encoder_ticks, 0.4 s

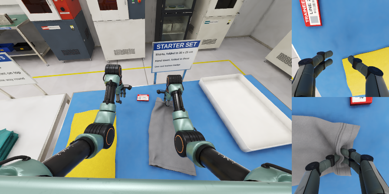R joints 31 -12 72 -10 -97 8, 598 -139 66, 11 2 -99, 99 -8 10, 0, tips 0 -9 143, 12 8 144, -12 8 144. L joints 35 -8 76 -7 -111 -5, 585 177 118, 0 0 -100, -99 12 0, 38, tips 0 28 146, 12 -27 146, -12 -27 146. Torso joints 759. Base. Head 1 51. Camera 130 2 714, 62 1 -78, 2 -100 0
2401,1910,2871,1934,941,2142,0,0,-9,143,12,8,144,-12,8,144,2449,1954,2913,1964,782,1993,38,0,28,146,12,-27,146,-12,-27,146,759,0,0,2048,2060,2633

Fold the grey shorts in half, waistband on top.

2393,1913,2912,1936,918,2133,0,0,6,135,12,-4,139,-12,-4,139,2449,1954,2913,1964,783,1993,37,0,28,146,12,-27,146,-12,-28,146,759,0,0,2048,2060,2633
